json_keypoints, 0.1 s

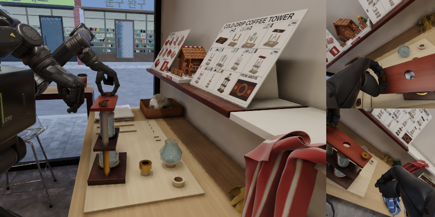R 367 -140 1094, 0 0 -100, 98 17 0, 0, tips 15 52 119, 24 48 125, 5 39 118, -10 43 56, -22 41 51. L 404 134 1090, -1 0 -100, -89 -46 0, 24, tips 15 -25 124, 23 -65 125, 6 -64 125, -10 -40 64, -21 -39 58. Base. Camera 642 -770 1281, 0 96 -27, 100 1 2
{"right": {"points": [366.6, -139.7, 1213.7, 356.7, -141.4, 1093.7, 376.4, -137.9, 1093.7], "thumb": [15.1, 52.1, 119.2], "index": [24.1, 48.4, 124.9], "middle": [5.0, 39.3, 118.2], "ring": [-9.9, 42.8, 55.8], "little": [-21.7, 41.4, 50.9]}, "left": {"points": [404.3, 133.6, 1210.3, 384.1, 124.2, 1090.4, 423.1, 144.1, 1090.2], "thumb": [15.5, -25.4, 123.5], "index": [23.5, -64.8, 125.1], "middle": [6.2, -63.5, 124.6], "ring": [-9.8, -40.0, 63.9], "little": [-21.1, -39.1, 57.8]}, "base": [0.0, 0.0, 0.000]}

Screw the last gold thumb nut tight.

{"right": {"points": [367.0, -138.9, 1213.6, 357.2, -140.5, 1093.6, 376.8, -137.1, 1093.6], "thumb": [20.8, 77.9, 101.3], "index": [17.3, 29.4, 114.9], "middle": [4.5, 33.2, 113.8], "ring": [-10.1, 43.1, 56.3], "little": [-21.4, 41.5, 50.9]}, "left": {"points": [404.5, 134.2, 1210.9, 389.5, 135.0, 1091.0, 418.2, 133.6, 1090.8], "thumb": [16.2, -34.4, 121.9], "index": [22.4, -58.3, 123.6], "middle": [6.3, -59.7, 123.2], "ring": [-9.8, -40.0, 61.1], "little": [-20.1, -39.6, 54.9]}, "base": [0.0, -0.1, 0.000]}
